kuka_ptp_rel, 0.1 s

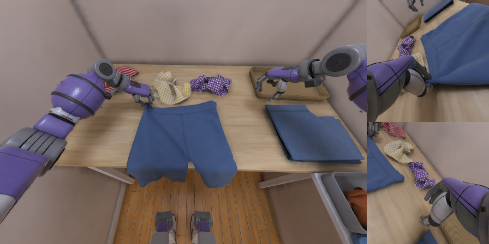R joints 72 70 -51 98 82 -54 -9, 528 -328 934, 0 0 -100, 87 50 0, 40, tips 15 19 124, 24 75 125, 6 74 125, -10 40 66. L joints 66 33 -35 74 77 -76 -59, 551 175 835, 0 0 -100, -26 97 0, 0, tips 17 -44 122, 24 -57 125, 5 -54 124, -10 -43 56. Torso joints 443. Base. Head 0 57. Camera 151 0 1313, 54 0 -84, 0 -100 0

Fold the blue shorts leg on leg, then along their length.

L: PTP_REL {A1 -0.37, A2 0.64, A3 0.43, A4 0.19, A5 0.22, A6 0.12, A7 0.01}
